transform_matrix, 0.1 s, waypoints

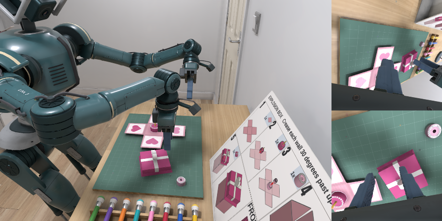R 518 -170 81, 1 1 -100, 1 -100 -1, 46. L 577 79 124, -1 -67 -75, 0 -75 67, 0. Base. Camera 589 -783 541, -11 86 -49, 99 12 -2
right matrix: 1.000 0.006 0.007 0.518 0.006 -1.000 0.012 -0.170 0.007 -0.012 -1.000 0.081; gripper: 0.046
left matrix: 1.000 -0.004 -0.011 0.577 -0.010 -0.746 -0.665 0.079 -0.006 0.666 -0.746 0.124; gripper: 0.000
base: 0.000 0.000 0.000

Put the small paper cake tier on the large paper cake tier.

right matrix: 1.000 0.000 0.000 0.550 0.000 -1.000 0.000 -0.240 0.000 0.000 -1.000 0.078
left matrix: 1.000 -0.004 -0.011 0.577 -0.010 -0.747 -0.665 0.079 -0.006 0.665 -0.747 0.124
